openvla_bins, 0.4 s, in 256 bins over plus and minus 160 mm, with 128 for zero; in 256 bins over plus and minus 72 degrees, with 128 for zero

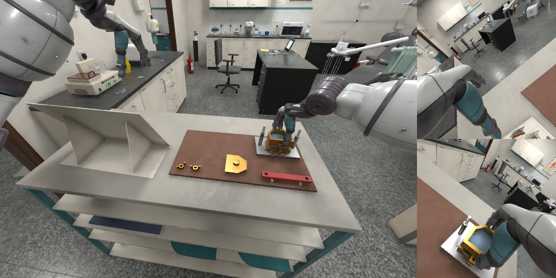R 312 -22 682, -2 78 63, 0 -63 78, 78, tips 21 8 153, 30 108 155, 6 105 155. L -268 -263 580, 0 78 63, -29 60 -75, 119, tips 21 14 152, 30 -130 154, 6 -130 154. Camera 507, 0 -78 -63

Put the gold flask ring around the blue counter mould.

128 138 136 128 128 128 136 128 128 128 128 128 128 128 128 128 128 128 128 128 128 128 255 128 128 128 128 128 128 128 128 128
